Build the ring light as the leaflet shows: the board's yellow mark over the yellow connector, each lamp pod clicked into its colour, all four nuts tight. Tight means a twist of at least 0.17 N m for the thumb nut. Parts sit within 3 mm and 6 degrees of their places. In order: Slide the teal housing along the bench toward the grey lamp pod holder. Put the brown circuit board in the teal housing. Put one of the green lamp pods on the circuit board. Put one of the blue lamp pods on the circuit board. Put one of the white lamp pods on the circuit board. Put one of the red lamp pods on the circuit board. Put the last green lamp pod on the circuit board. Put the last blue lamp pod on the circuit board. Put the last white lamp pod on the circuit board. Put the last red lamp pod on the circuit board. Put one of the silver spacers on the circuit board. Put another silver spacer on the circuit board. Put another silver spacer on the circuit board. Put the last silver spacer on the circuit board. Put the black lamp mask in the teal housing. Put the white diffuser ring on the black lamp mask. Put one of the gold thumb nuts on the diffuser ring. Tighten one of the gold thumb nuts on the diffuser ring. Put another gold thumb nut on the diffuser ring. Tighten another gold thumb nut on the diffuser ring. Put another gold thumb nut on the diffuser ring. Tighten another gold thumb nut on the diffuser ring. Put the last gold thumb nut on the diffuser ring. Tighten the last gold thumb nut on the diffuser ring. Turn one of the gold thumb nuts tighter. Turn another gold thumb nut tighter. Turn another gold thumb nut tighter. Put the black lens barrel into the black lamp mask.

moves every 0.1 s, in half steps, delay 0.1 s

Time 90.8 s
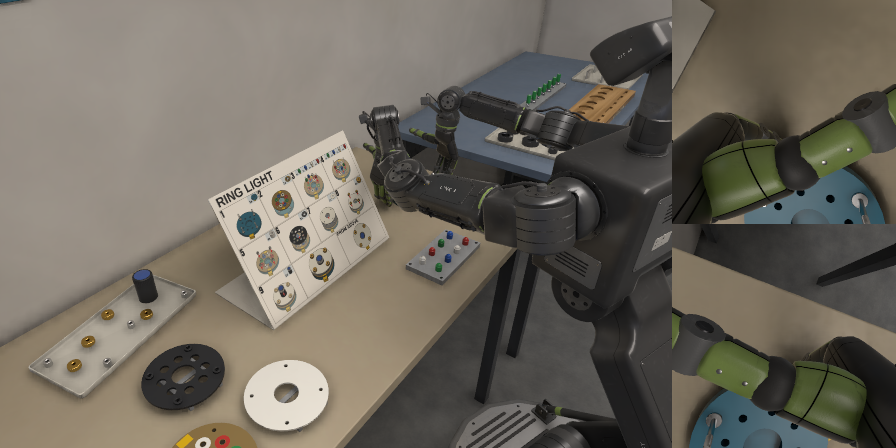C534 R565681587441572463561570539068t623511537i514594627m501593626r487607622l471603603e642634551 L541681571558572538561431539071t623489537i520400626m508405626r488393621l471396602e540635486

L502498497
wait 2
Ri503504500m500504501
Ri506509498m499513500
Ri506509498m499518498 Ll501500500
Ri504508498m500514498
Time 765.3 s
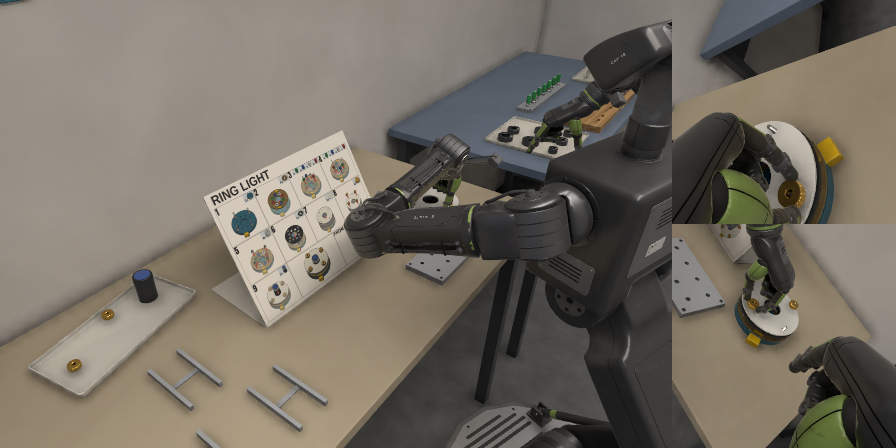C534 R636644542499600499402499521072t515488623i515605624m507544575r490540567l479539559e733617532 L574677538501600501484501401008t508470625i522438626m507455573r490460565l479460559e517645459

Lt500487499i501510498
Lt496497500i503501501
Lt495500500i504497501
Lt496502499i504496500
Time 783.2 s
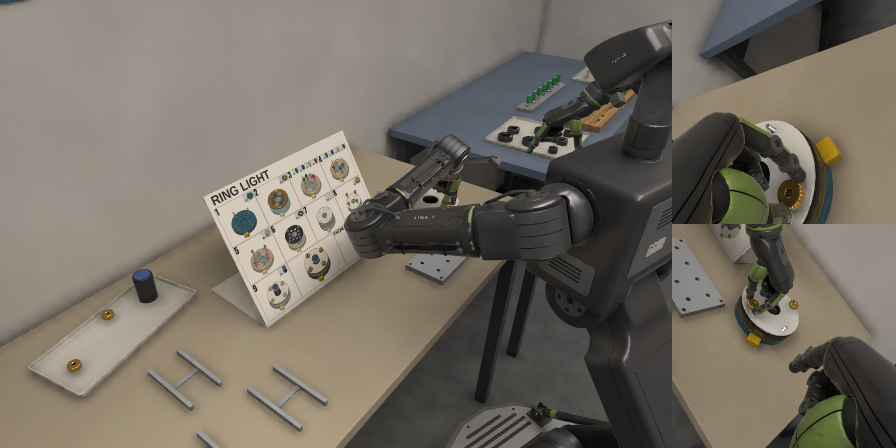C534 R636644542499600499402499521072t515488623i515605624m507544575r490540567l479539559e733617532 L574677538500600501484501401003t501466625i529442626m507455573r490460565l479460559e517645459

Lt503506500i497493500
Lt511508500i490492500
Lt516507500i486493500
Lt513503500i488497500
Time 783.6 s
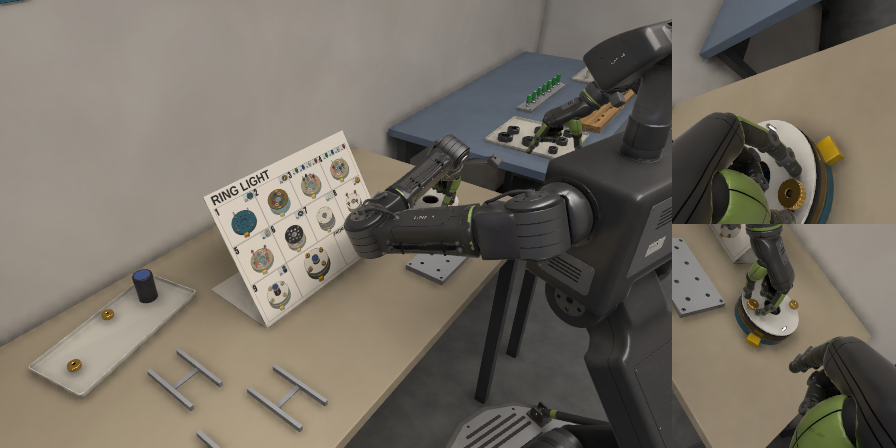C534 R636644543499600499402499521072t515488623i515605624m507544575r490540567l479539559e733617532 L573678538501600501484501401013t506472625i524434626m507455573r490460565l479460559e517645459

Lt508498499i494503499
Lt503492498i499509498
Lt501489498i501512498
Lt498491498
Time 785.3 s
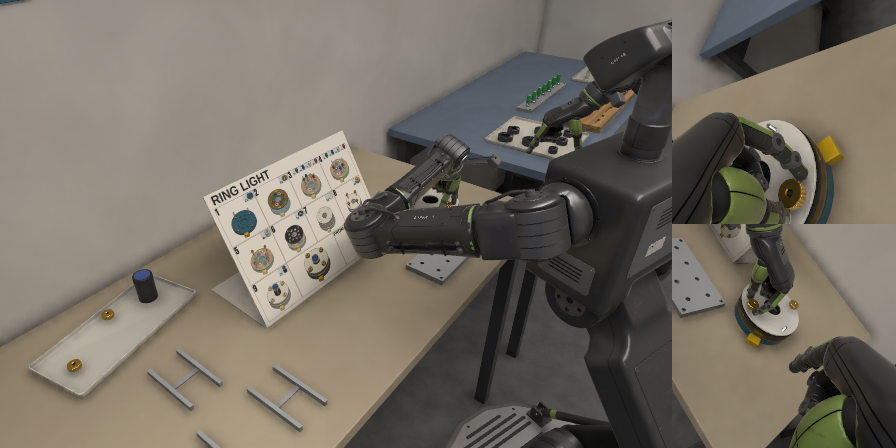C534 R636644543499600499402499521072t515488623i515605624m507544575r490540567l479539559e733617532 L573677538500600501485501401003t499466625i531441626m507455573r490460565l479460559e517645459

Lt514509500i486492500
Lt515506500i486495500
Lt510500499i492501499
Lt504493499i497507499
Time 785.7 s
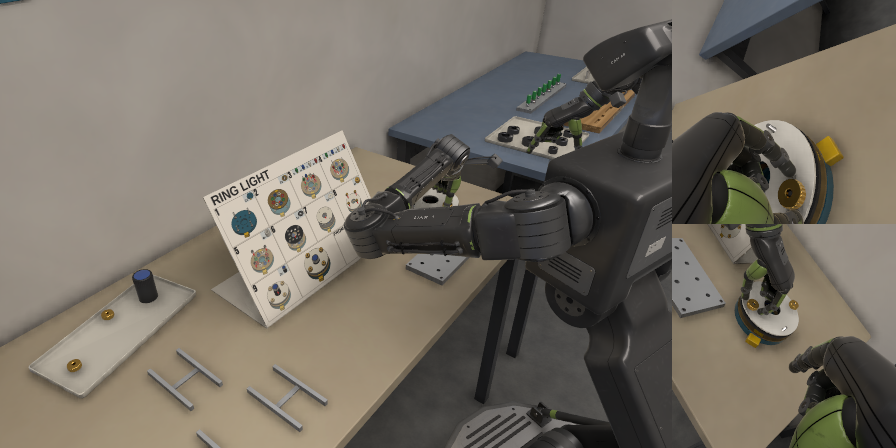C534 R636644542499600499402499521072t515488623i515605624m507544575r490540567l479539559e733617532 L574677538501600501484501401017t512475625i518432626m507455573r490460565l479460559e517645459

Lt501489498i500511498
Lt498490499i501510499
hold
Lt497492498i503509498
Lt497491498i504510497
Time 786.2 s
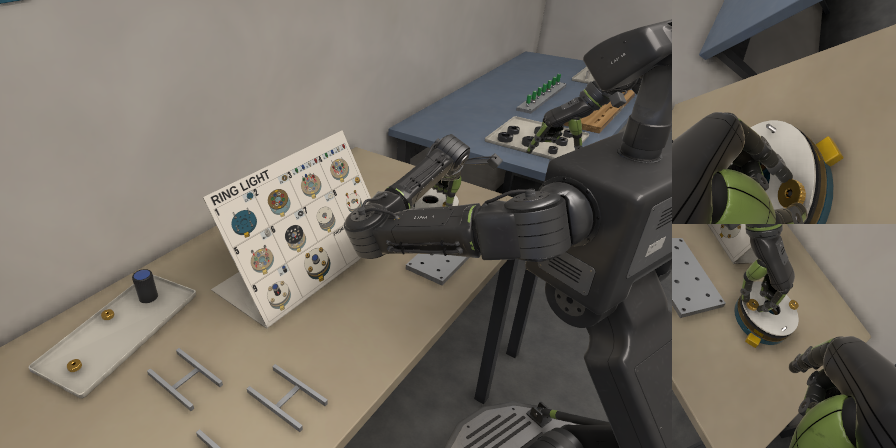C534 R636644542499600499402499521072t515488623i515605624m507544575r490540567l479539559e733617532 L574677538501600501484501401010t515471625i515436626m507455573r490460565l479460559e517645459

Lt495490498i505510497
Lt495489498i505511497
Lt495488498i504511497
Lt497487499i503511498
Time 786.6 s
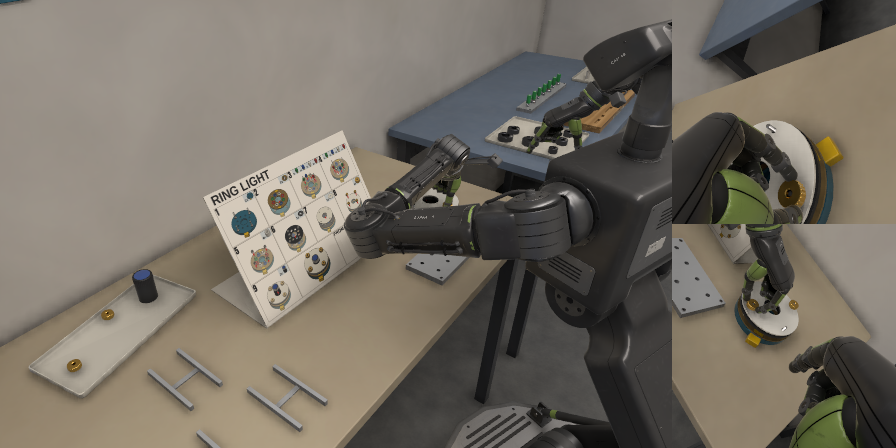C534 R636644542499600499402499521072t515488623i515605624m507544575r490540567l479539559e733617532 L574677538501600501484501401008t509470625i522438626m507455573r490460565l479460559e517645459

Lt499487499i501511498
Lt496496500i503502500
Lt495499499i504499500
Lt495501499i505497500
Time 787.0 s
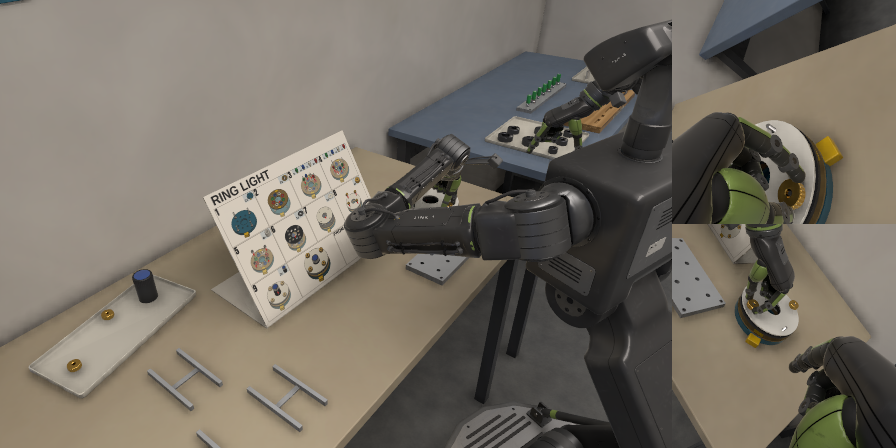C534 R636644542499600499402499521072t515488623i515605624m507544575r490540567l479539559e733617532 L574677538501600501484501401002t502466625i528442626m507455573r490460565l479460559e517645459

Lt498503500i502496500
Lt505507500i495493500
Lt513509500i488492500
Lt516507500i485494500
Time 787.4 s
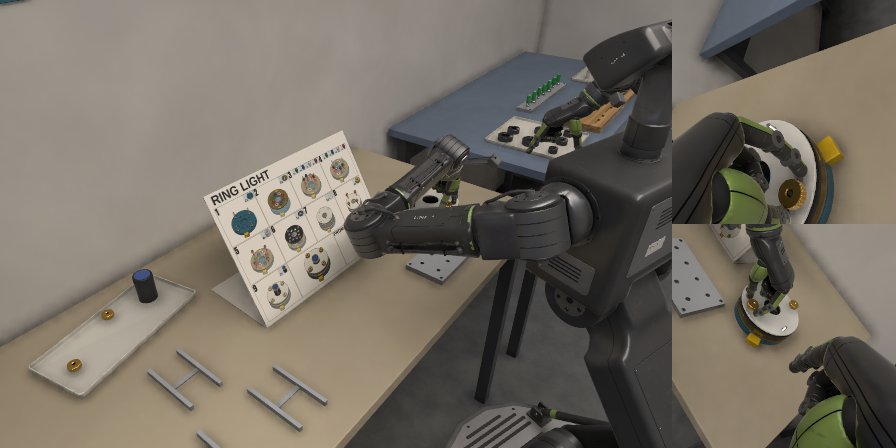C534 R636644543499600499402499521072t515488623i515605624m507544575r490540567l479539559e733617532 L573678538500600501484501401008t500469625i530437626m507455573r490460565l479460559e517645459

Lt512503500i489499500
Lt506496499i495505499
Lt502490498i500510498
Lt500488498i501511498
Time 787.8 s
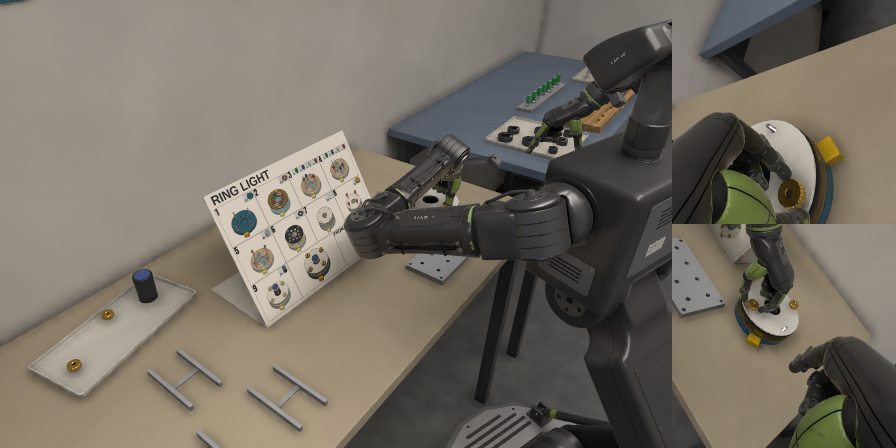C534 R636644542499600499402499521072t515488623i515605624m507544575r490540567l479539559e733617532 L574678538501600501484501401015t516474625i515433626m507455573r490460565l479460559e517645459

Lt498491498
Lt497492498i502509498
Lt497491498i504509498
Lt496491498i505510497
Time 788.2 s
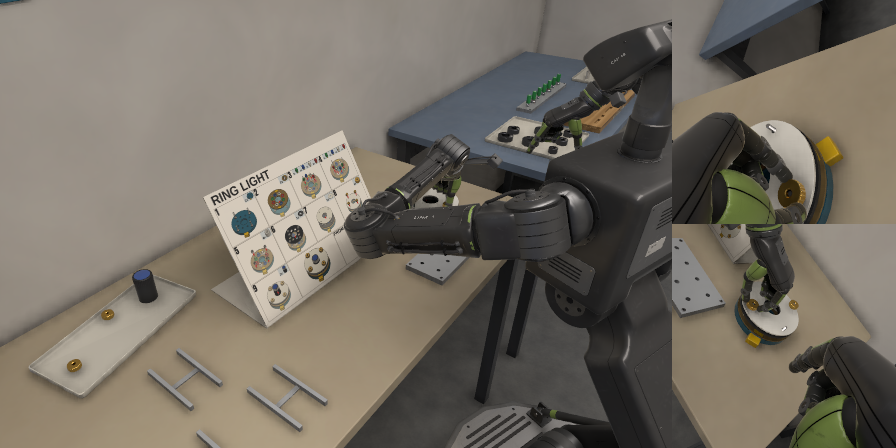C534 R636644542499600499402499521072t515488623i515605624m507544575r490540567l479539559e733617532 L574677538501600501484501401010t515470624i516436626m507455573r490460565l479460559e517645459

Lt495490498i505511497
Lt495488498i505511497
Lt496487499i504511498
Lt498487499i502511498
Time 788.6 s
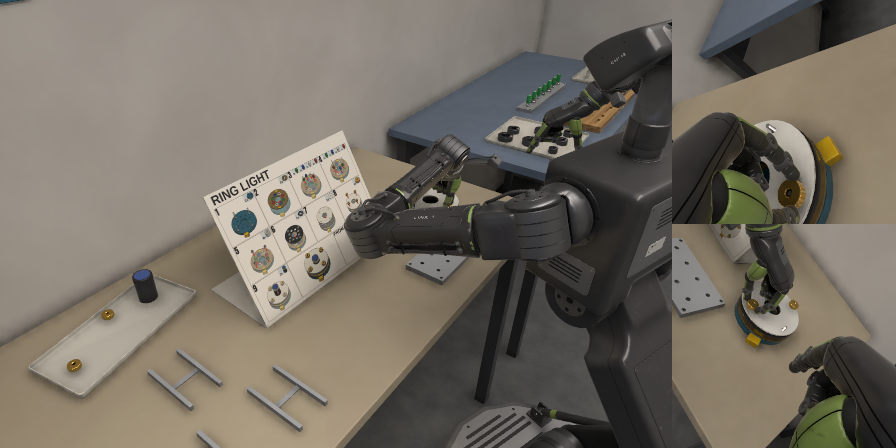C534 R636644542499600499402499521072t515488623i515605624m507544575r490540567l479539559e733617532 L574677538501600501484501401007t507469624i524439625m507455573r490460565l479460559e517645459

Lt500488499i500510498
Lt496498500i503500500
Lt495501500i505498500
L498500499t496502499i504496500
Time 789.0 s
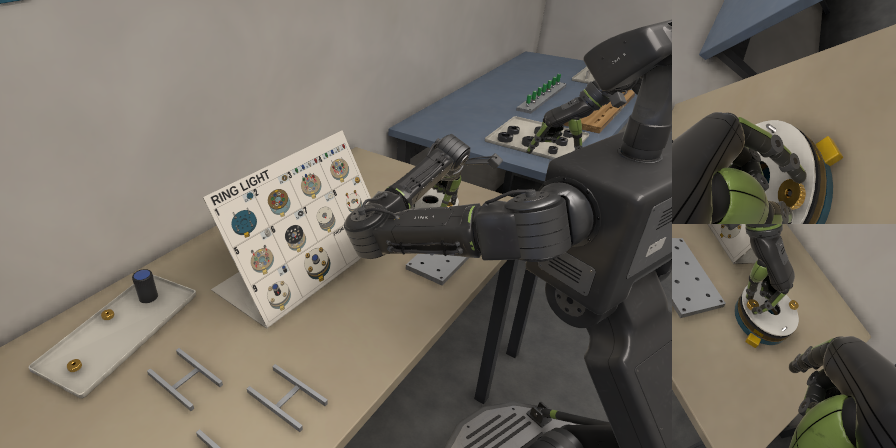C534 R636644542499600499402499521072t515488623i515605624m507544575r490540567l479539559e733617532 L574677538500600501485501401003t501466625i529442626m507455573r490460565l479460559e517645459

Lt501505499i498494500
Lt509508500i490492500
Lt515508500i485493500
Lt514504500i487496500
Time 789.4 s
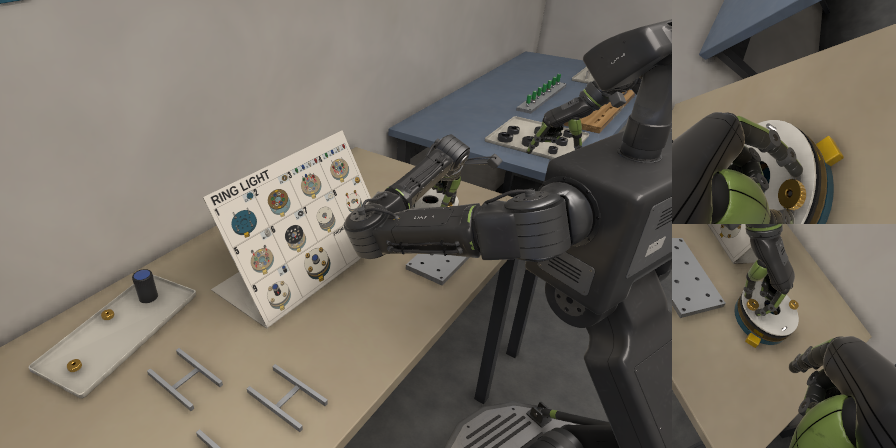C534 R636644543499600499402499521072t515488623i515605624m507544575r490540567l479539559e733617532 L573678538500600501484501401012t505472625i525434626m507455573r490460565l479460559e517646459

Lt509499499i493502499
Lt504493499i499508499
Lt501489498i501511498
Lt498491498i501510498
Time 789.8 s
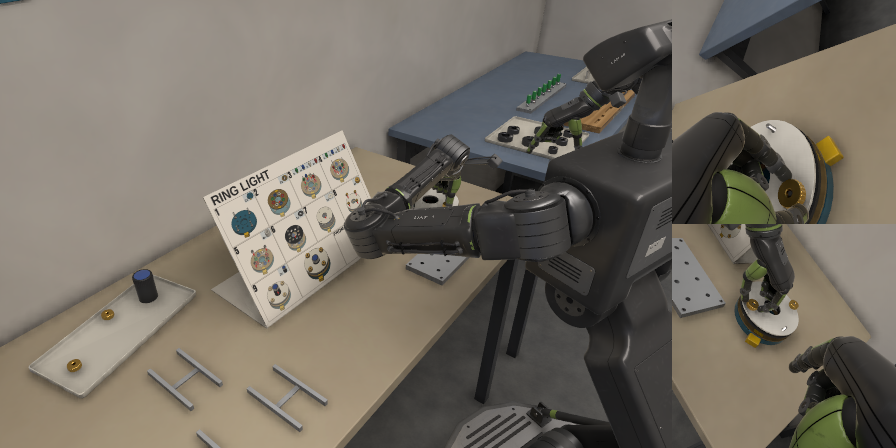C534 R636644543499600499402499521072t515488623i515605624m507544575r490540567l479539559e733617532 L573678538501600501484501401011t516471624i515435625m507455573r490460565l479460559e517646459

Li502509498
Lt497491498i503509498
Lt496491499i504509498
Lt495490499i505510498
Lt495489498i505511497
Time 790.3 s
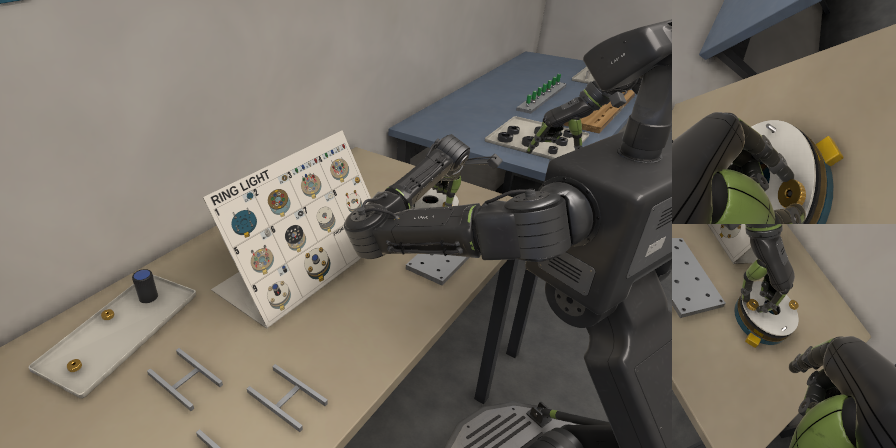C534 R636644542499600499402499521072t515488623i515605624m507544575r490540567l479539559e733617532 L574678538501600501484501401010t513471624i518436626m507455573r490460565l479460559e517646459

Lt496488498i504511497
Lt498487498i503511497
Lt499487499i501511498
Lt496497500i503502501
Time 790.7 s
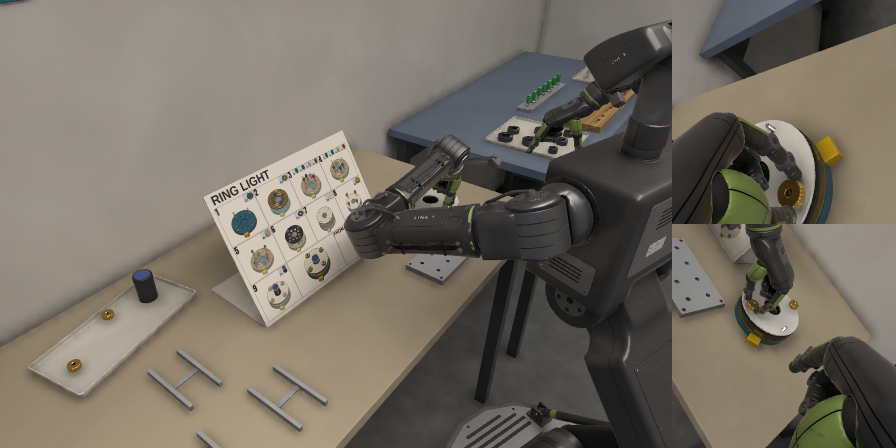C534 R636644542499600499402499521072t515488623i515605624m507544575r490540567l479539559e733617532 L574678538501600501484501401005t505468625i526440625m507455573r490460565l479460559e517646459

Lt495500499i504499500
Lt495501500i504497500
Lt499504500i501495500
Lt507507500i494492500
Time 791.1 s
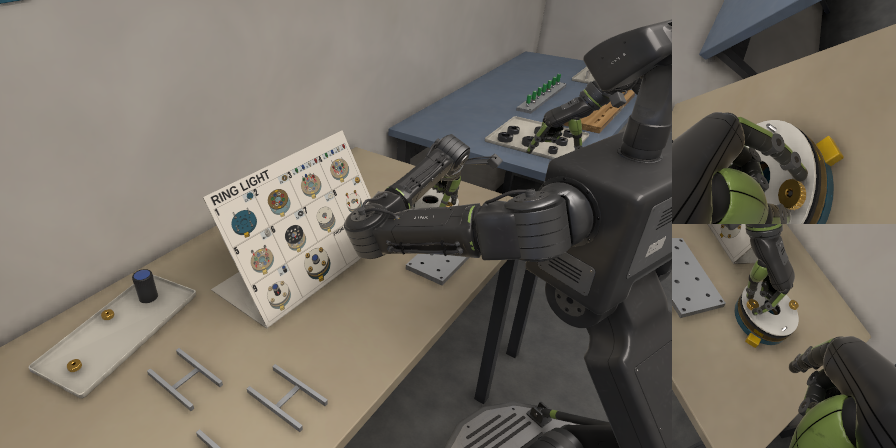C534 R636644543499600499402499521072t515488623i515605624m507544575r490540567l479539559e733617532 L573678538500600501485501401005t498467625i531440626m507455573r490460565l479460559e517646459

Lt514508500i487492500
Lt515507500i485494500
Lt510501499i490500499
Lt505495499i496506499
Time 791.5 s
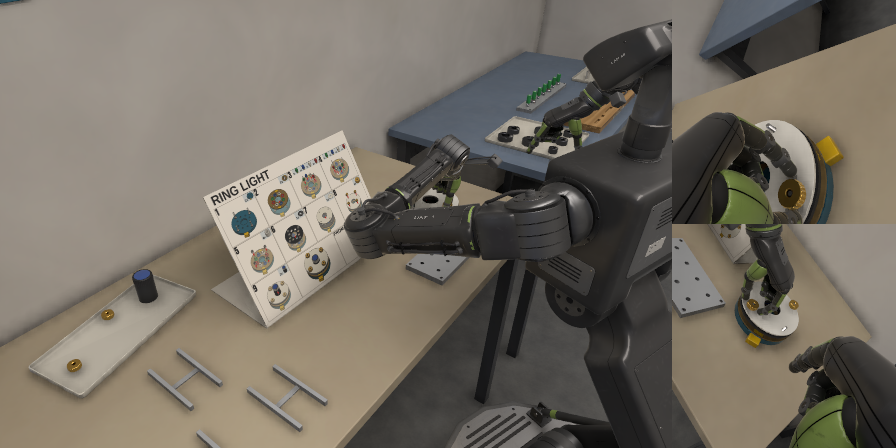C534 R636644542499600499402499521072t515488623i515605624m507544575r490540567l479539559e733617532 L573678538501600501484501401016t511474625i519432626m507455573r490460565l479460559e517646459

Lt502490498i501511498
Lt501489498i502511498
Lt498491498
Li502509498
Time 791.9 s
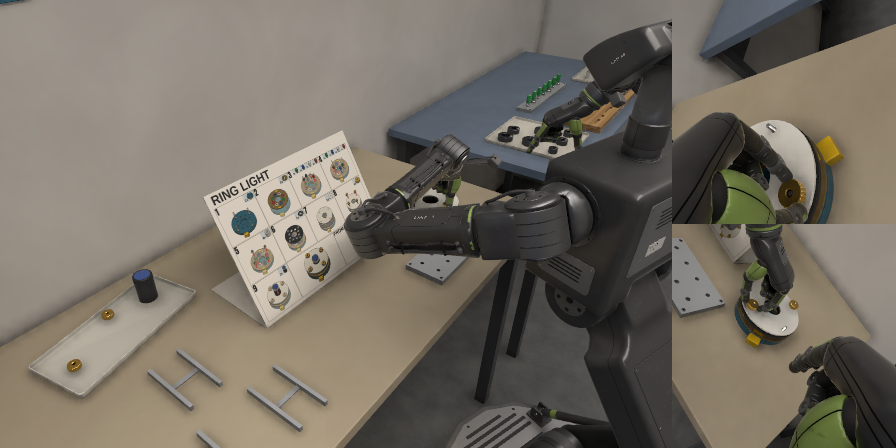C534 R636644543499600499402499521072t515488623i515605624m507544575r490540567l479539559e733617532 L573678538501600501484501401010t516471624i516436625m507455573r490460565l479460559e517646459

Lt496491498i503509498
Lt496490498i505510498
Lt495489499i505510498
Lt496488499i505511498
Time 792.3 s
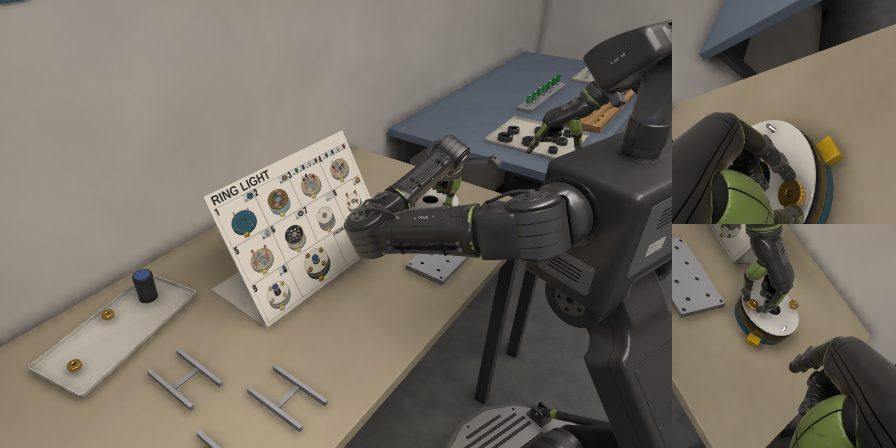C534 R636644542499600499402499521072t515488623i515605624m507544575r490540567l479539559e733617532 L574678538501600501484501401009t511470624i520437626m507455573r490460565l479460559e517646459

Lt496487498i503511497
Lt498487498i502511497
Li500510497
Lt496499500i504500500
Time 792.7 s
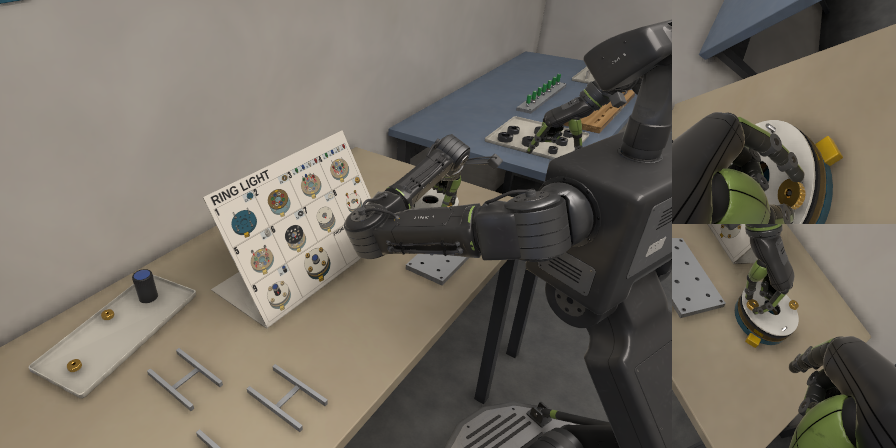C534 R636644542499600499402499521072t515488623i515605624m507544575r490540567l479539559e733617532 L574677538501600501484501401003t503466625i527442625m507455573r490460565l479460559e517645459

Lt495501500i505497501
Lt497503500i503495501
Lt503506500i497493500
Lt511508500i489492500
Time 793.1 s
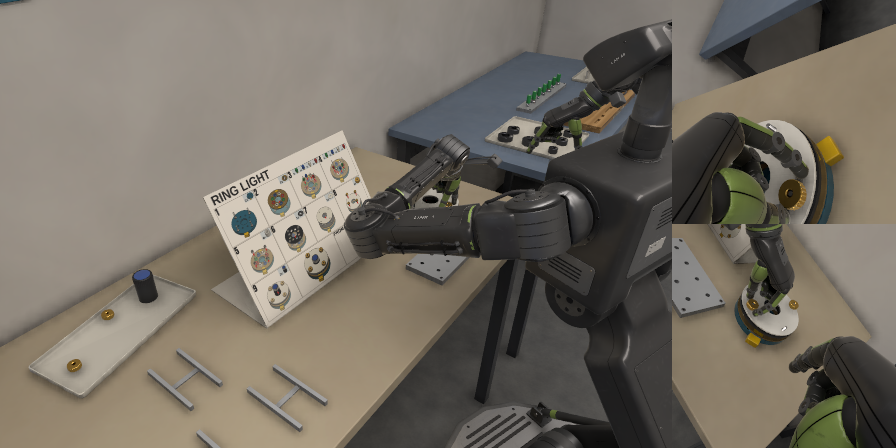C534 R636644543499600499402499521072t515488623i515605624m507544575r490540567l479539559e733617532 L573678538500600501484501401005t499468625i531439626m507455573r490460565l479460559e517646459

Lt516507500i485493500
Lt513503500i488497500
Lt507498499i494503499
Lt502492498i499509498
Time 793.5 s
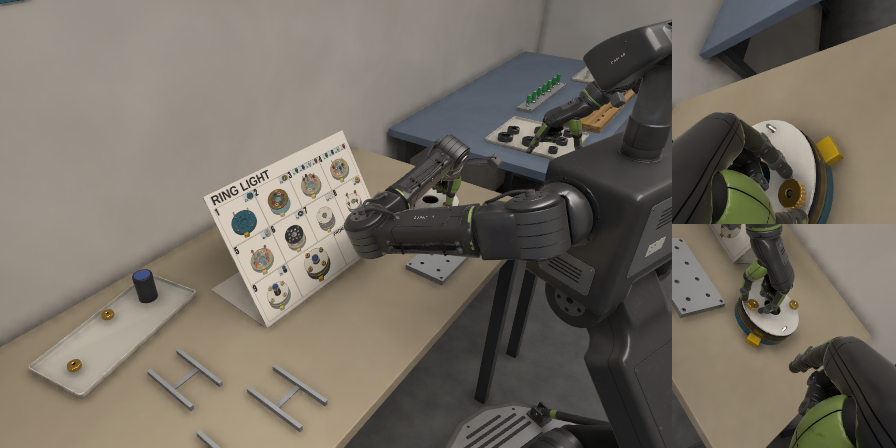C534 R636644542499600499402499521072t515488623i515605624m507544575r490540567l479539559e733617532 L574678538501600501484501401016t515474625i516432626m507455573r490460565l479460559e517646459

Lt501489498i501512498
Lt498491498
Li502509498
Lt497491498i503509498
Lt496491498i504510497
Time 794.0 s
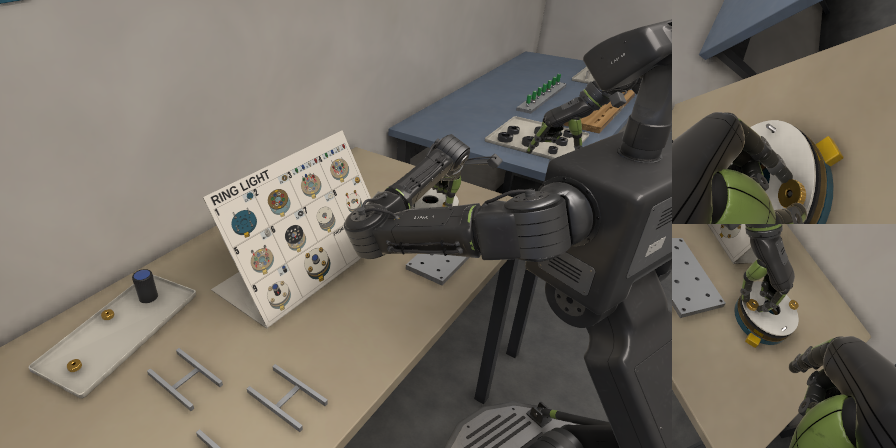C534 R636644542499600499402499521072t515488623i515605624m507544575r490540567l479539559e733617532 L574678538501600501484501401010t515471624i515436626m507455573r490460565l479460559e517646459

Lt495489498i505510497
Lt495488498i505511497
Lt496487499i505511498
Lt498487499i503511498
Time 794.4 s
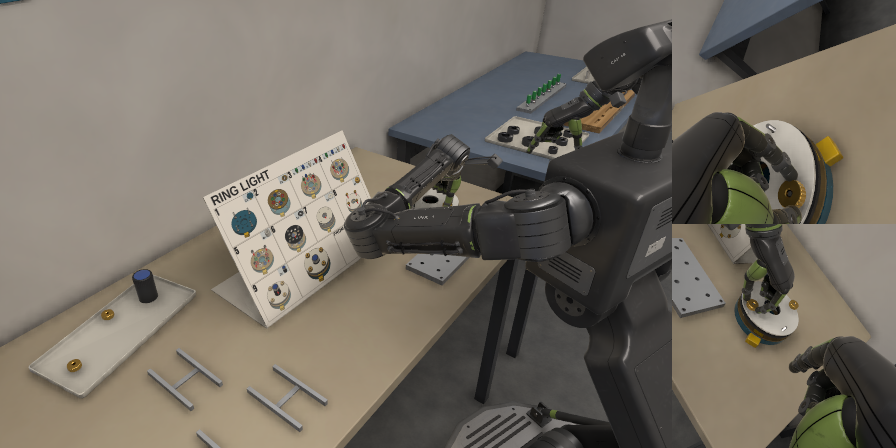C534 R636644542499600499402499521072t515488623i515605624m507544575r490540567l479539559e733617532 L574678538501600501484501401008t509470624i522438626m507455573r490460565l479460559e517646459

Lt500488499i501511498
Lt496497499i503501500
Lt495500499i504498500
Lt495502500i503496500
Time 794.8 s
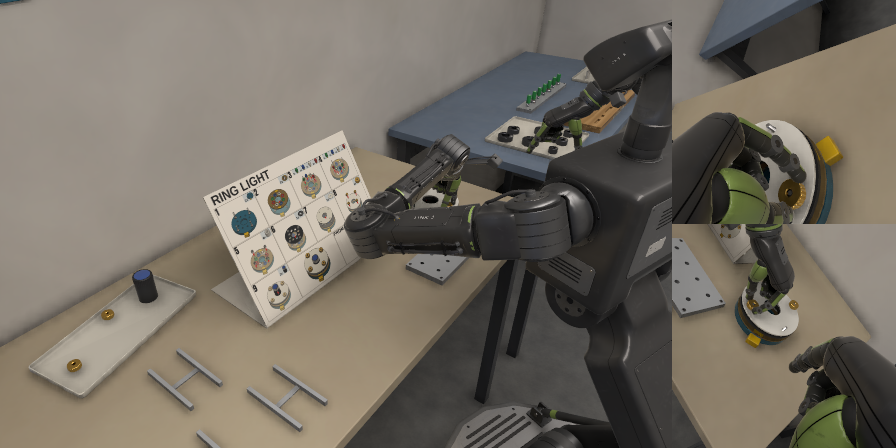C534 R636644542499600499402499521072t515488623i515605624m507544575r490540567l479539559e733617532 L574677538501600501484501401002t502466625i528443626m507455573r490460565l479460559e517645459

Lt500505500i499494500
Lt508508500i492492500
Lt515508500i487492500
Lt515506500i487495500
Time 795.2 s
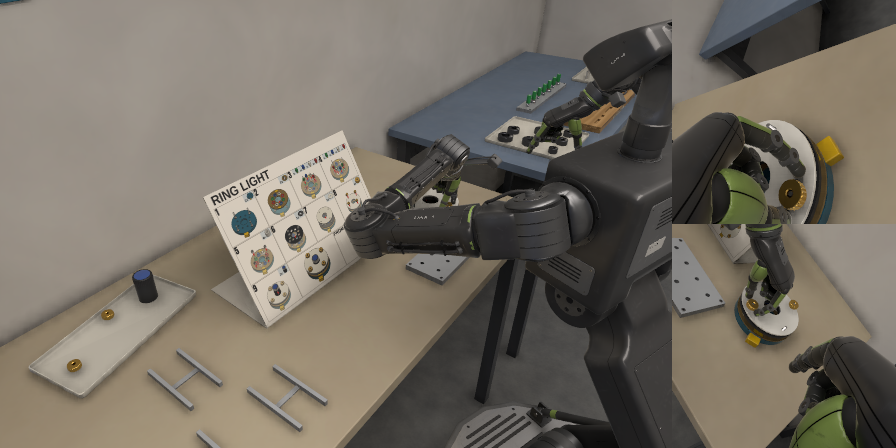C534 R636645543499600499402499521072t515488623i515605624m507544575r490540567l479539559e733617532 L573678538500600501484501401009t501470625i528436626m507455573r490460565l479460559e517646459

Lt510500499i492501499
Lt504493499i497507499
Lt501489498i500511498
Lt498490498i501511498
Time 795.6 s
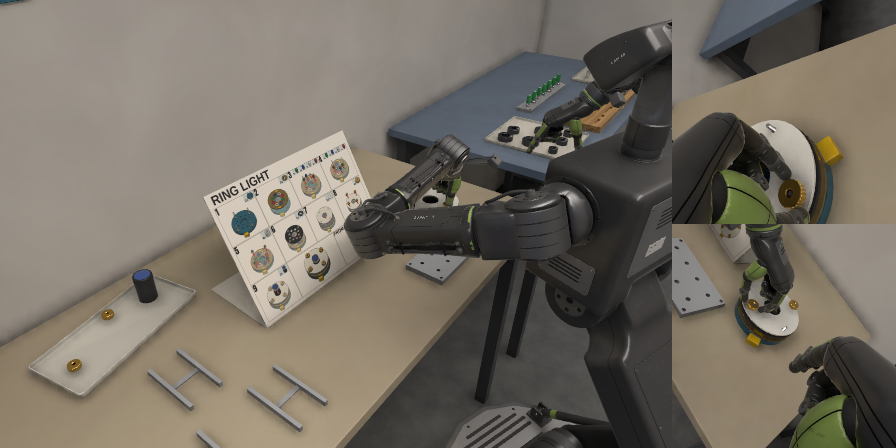C534 R636644542499600499402499521072t515488623i515605624m507544575r490540567l479539559e733617532 L573678538501600501484501401013t516473624i515434625m507455573r490460565l479460559e517646459

hold
Lt497491498i503509498
Lt496491498i504509498
Lt495490498i505510498
Lt495489499i505511498
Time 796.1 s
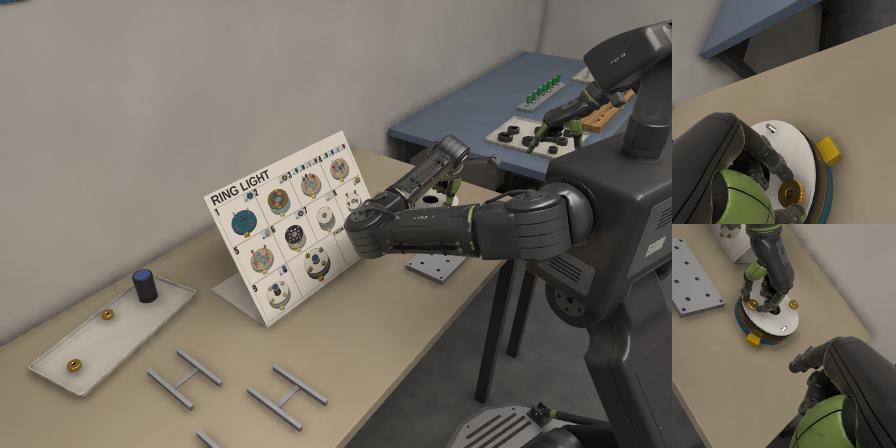C534 R636644542499600499402499521072t515488623i515605624m507544575r490540567l479539559e733617532 L574678538501600501484501401010t513471624i517436626m507455573r490460565l479460559e517646459

Lt496488499i505511498
Lt497487498i503511497
Lt499487498i501511497
L498500499t496496500i503502500
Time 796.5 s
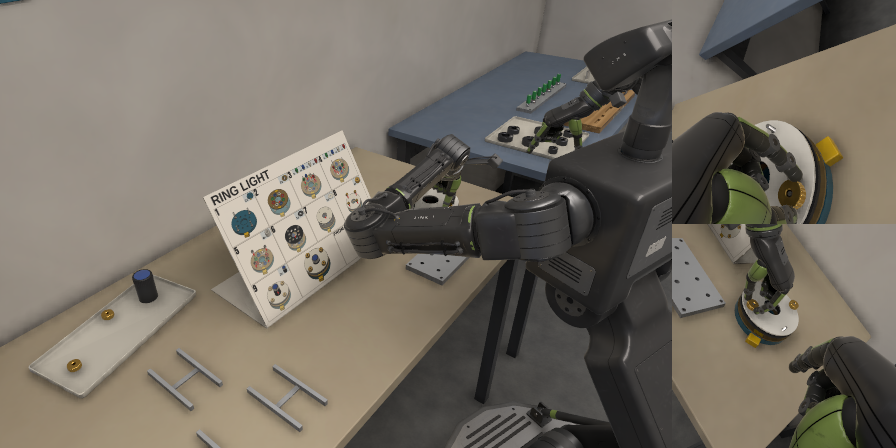C534 R636644542499600499402499521072t515488623i515605624m507544575r490540567l479539559e733617532 L574677538501600501484501401005t505468625i526441626m507455573r490460565l479460559e517645459

Lt495499500i504499500
Lt495501499i505497500
Lt498503499i501496500
Lt505507500i495493500
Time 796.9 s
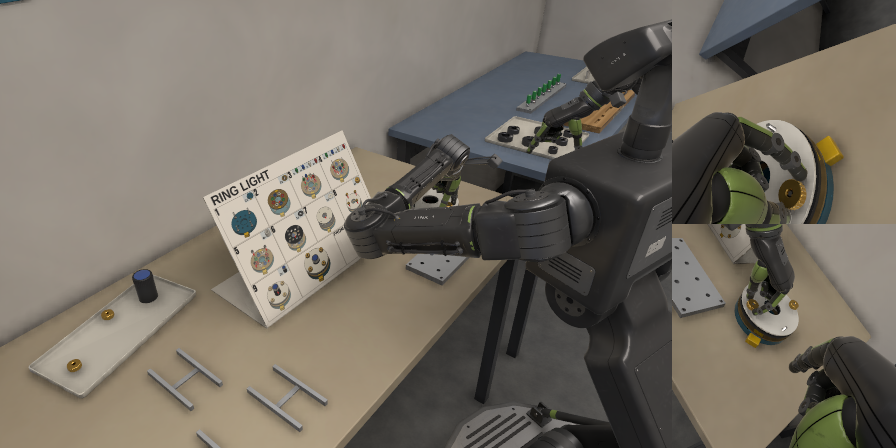C534 R636644543499600499402499521072t515488623i515605624m507544575r490540567l479539559e733617532 L573678538500600501485501401003t499466625i531441626m507455573r490460565l479460559e517646459

Lt512509500i488492500
Lt516507500i485494500
Lt512502500i489498500
Lt506496499i495505499
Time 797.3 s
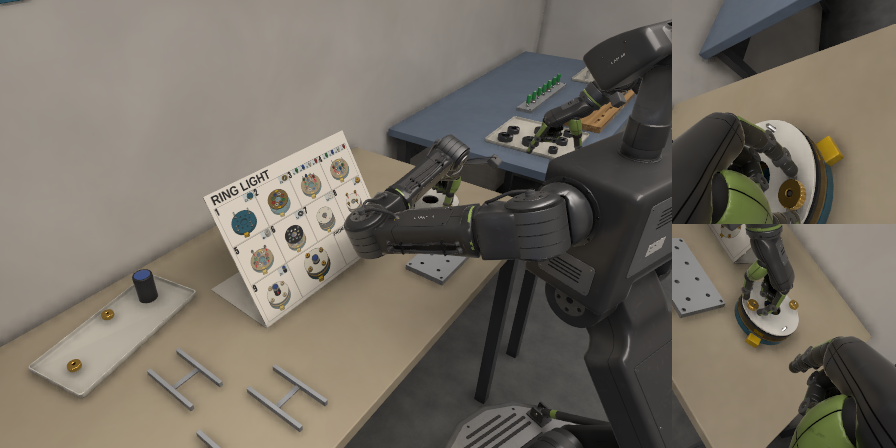C534 R636644542499600499402499521072t515488623i515605624m507544575r490540567l479539559e733617532 L573678538501600501484501401016t510474625i520432626m507455573r490460565l479460559e517646459

Lt502490499i500510499
Lt501489498i502511498
Lt499491498i502509498
Lt498492498
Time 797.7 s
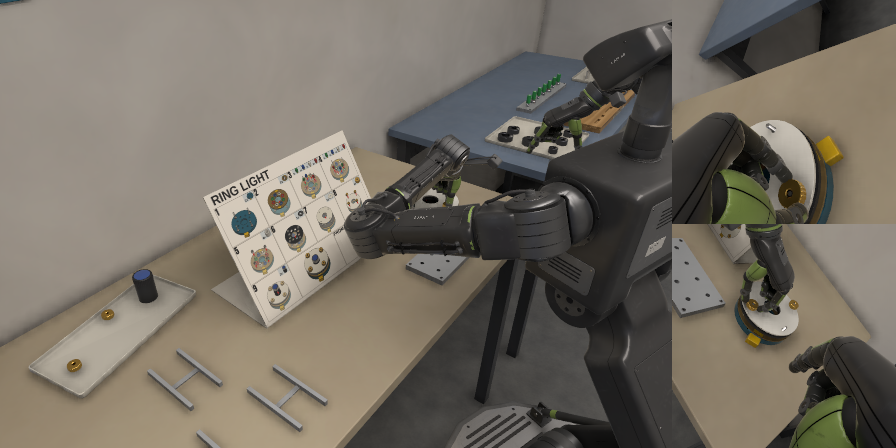C534 R636644542499600499402499521072t515488623i515605624m507544575r490540567l479539559e733617532 L573678538501600501484501401010t516471624i515436626m507455573r490460565l479460559e517646459

hold
Lt497492498i502509498
Lt497491498i503509498
Lt497491498i503509498
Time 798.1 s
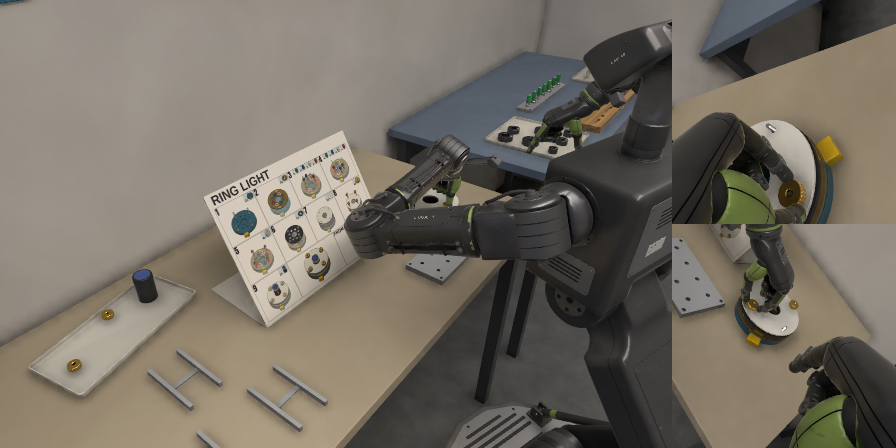C534 R636644542499600499402499521072t515488623i515605624m507544575r490540567l479539559e733617532 L574678538501600501484501401010t514471624i517436626m507455573r490460565l479460559e517646459

Lt497490498i503509497
Li502509497
hold
Lt498501500i502499500
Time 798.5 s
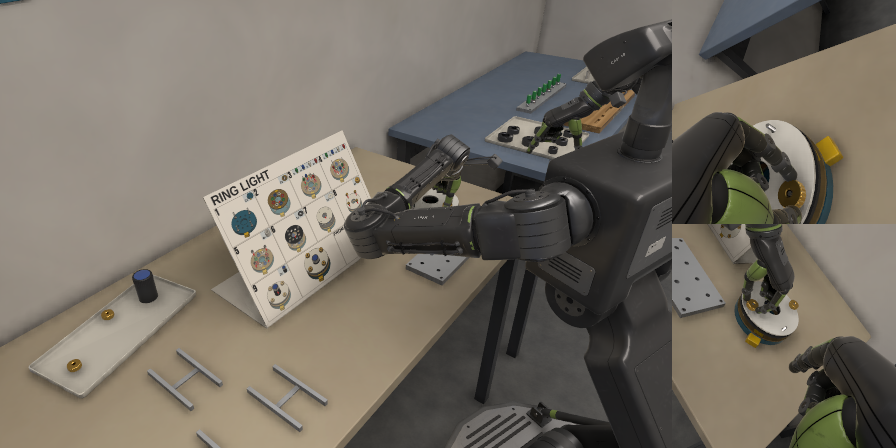C534 R636644542499600499402499521072t515488623i515605624m507544575r490540567l479539559e733617532 L574678538501600501484501401009t510470624i520437626m507455573r490460565l479460559e517646459

Lt497504500i502496500
Lt498504500i502496500
Lt501503500i499496500
Lt505503500i495497500
